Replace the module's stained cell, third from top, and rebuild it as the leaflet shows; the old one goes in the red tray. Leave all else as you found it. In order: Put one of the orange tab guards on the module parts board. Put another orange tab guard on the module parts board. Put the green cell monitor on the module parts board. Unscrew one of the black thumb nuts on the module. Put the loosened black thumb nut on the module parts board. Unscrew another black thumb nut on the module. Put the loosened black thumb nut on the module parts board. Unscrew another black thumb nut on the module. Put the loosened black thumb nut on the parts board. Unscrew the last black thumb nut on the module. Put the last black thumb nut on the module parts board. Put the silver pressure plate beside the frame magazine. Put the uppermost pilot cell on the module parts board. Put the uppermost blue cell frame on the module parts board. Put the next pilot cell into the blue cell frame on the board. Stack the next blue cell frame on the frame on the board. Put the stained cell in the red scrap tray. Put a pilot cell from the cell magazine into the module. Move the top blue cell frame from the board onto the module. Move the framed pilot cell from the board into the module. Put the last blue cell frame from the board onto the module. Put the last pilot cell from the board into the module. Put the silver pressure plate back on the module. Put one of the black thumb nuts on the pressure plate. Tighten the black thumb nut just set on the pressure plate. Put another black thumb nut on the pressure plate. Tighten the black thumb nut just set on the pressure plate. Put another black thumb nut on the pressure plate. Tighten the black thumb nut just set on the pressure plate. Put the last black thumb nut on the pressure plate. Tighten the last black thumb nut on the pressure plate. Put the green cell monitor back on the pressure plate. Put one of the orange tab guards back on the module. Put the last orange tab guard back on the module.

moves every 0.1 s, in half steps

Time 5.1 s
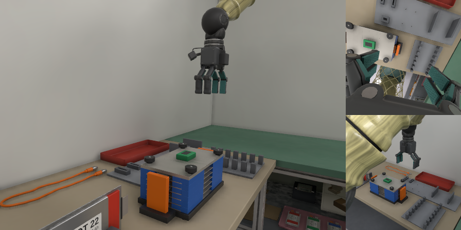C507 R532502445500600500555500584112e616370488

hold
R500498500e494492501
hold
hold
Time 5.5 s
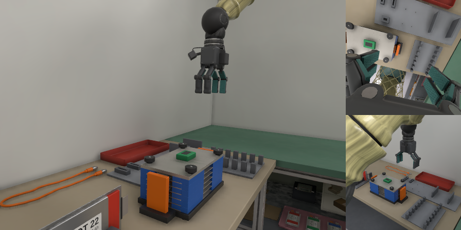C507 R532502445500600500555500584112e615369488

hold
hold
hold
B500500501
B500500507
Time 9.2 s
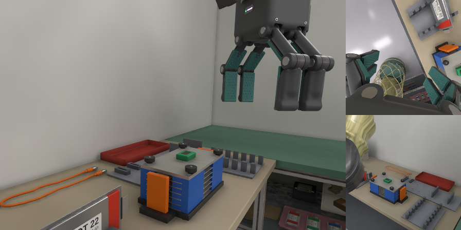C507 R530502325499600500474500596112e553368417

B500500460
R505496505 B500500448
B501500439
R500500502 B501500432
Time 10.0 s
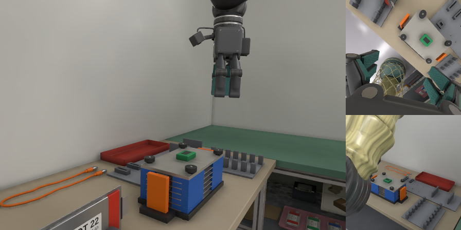C507 R531502388499600500513500599112e584369461

B500500442
B500500453
R500500498 B500500466
R499500496 B500500479
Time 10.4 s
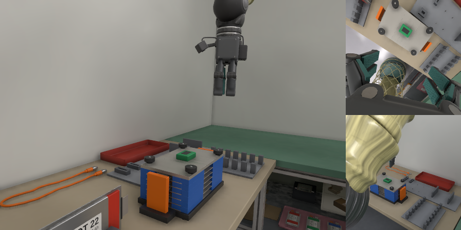C507 R535502407499600500525500597112e600369475

hold
R497500493
R499500496
hold
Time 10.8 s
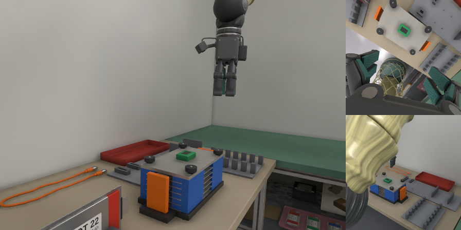C507 R536502408499600500526500597112e601369476

hold
R499504504500494500500
R498512510500488500500
R496520518500480500500
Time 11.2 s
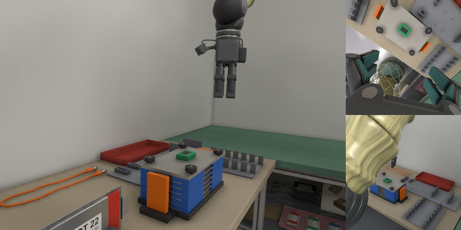C507 R535504410500600500520500598112e601370477

R497526526500472500468
R496530530500466500500e495534534
R496534532500462500500e496540540
R496536532500462500500e497538536
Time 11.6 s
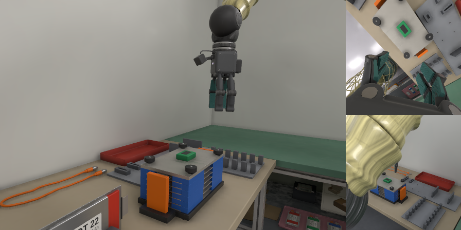C507 R534511417500600500493500600080e600377484

R497536534500464500500e498536532
R497534534500462500500e499534533
R498534532500462500500e500536531
R495536534500462500500e500536531
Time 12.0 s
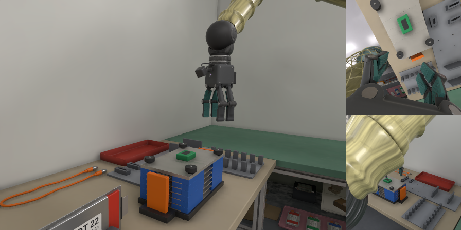C507 R534517423500600500468500595080e599385491

R495536534500462500500e500536529
R493534533500462502500e501534527
R496536532500462502500e501534525
R496534532500462500500e501534525
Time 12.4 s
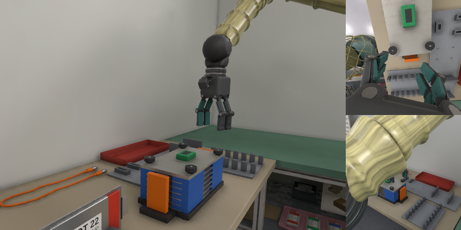C507 R532526432500600499439500579080e599393497

R496534532502464500500e501532523
R496534532502464500500e503532523
R498532530500466500500
R497526526500472500500
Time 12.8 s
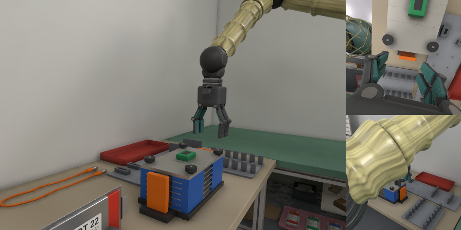C507 R531533438500600500422500562080e600401502

R496520518500478500500
R498514512500484500500
R498508508500488502500
R501504504
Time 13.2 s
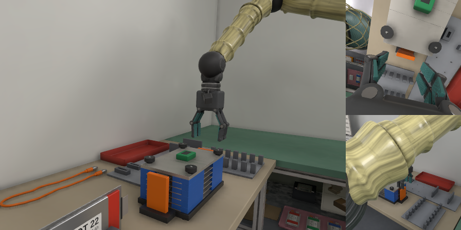C507 R531536441500600500414500551080e600403504

hold
hold
hold
hold
R500500500
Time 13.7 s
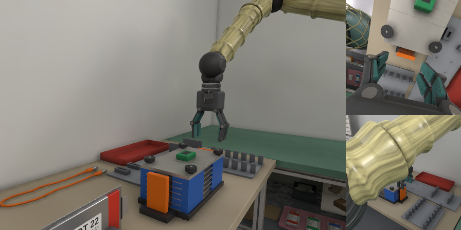C507 R531537441500600500414500551080e601404504

hold
hold
hold
R496510497
R495522497500500498500
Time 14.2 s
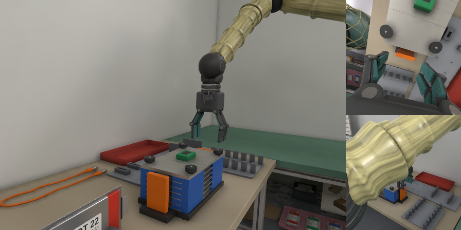C507 R530538441500600500414500551080e600404504

R496540499e481526494
R496552499e478532496
R498554500e477534493
R500546500e481524492
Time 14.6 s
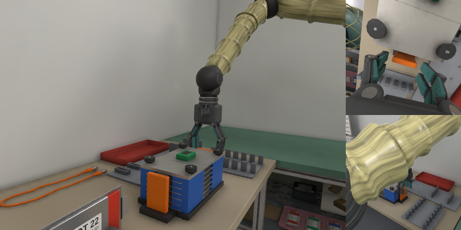C507 R529549441501600500414501551080e595410503

R502534498e489516496
R500518500e494512499
R500508500e496508499
Re498504500
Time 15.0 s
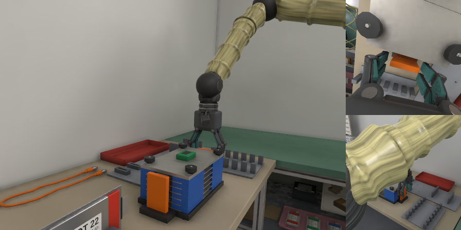C507 R530553441501600500414501551080e593413502

hold
R502500498502500500466
hold
R500500500
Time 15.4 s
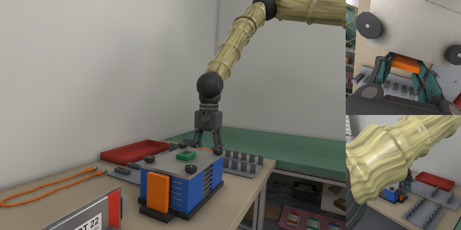C507 R530553441500600501414500551055e593413501

hold
hold
hold
R500490500
R500480500
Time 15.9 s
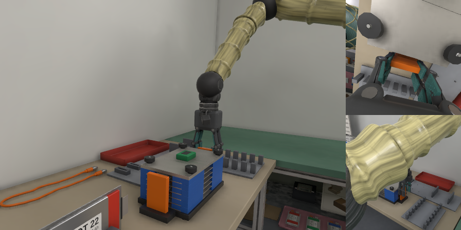C507 R530552441501600500414500551055e593413502

R500472500
R498464498
R496448497e522476511
R496432499
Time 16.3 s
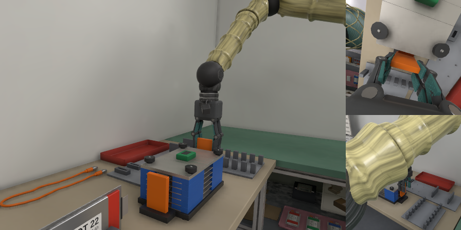C507 R529543441500600501414500551055e596408503

R494416501
R490404500498500500500e533456509
R484412499e529468510
R477428503e518474502
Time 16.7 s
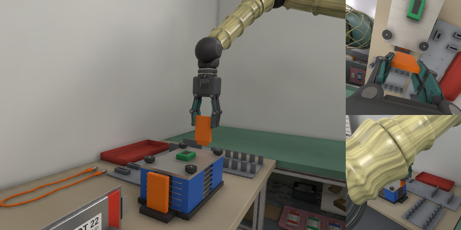C507 R527523442500600500414500551055e603399505

R460450506e500486492
R443468507e484500487
R425488509e468516479
R408500512e457528473
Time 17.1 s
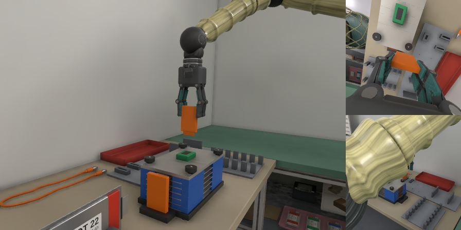C507 R513517444501600500414501551055e600399502

R401512514502502502500e449536469
R403524513502502502500e446544466
R407538514e444550464
R410546512e444558462
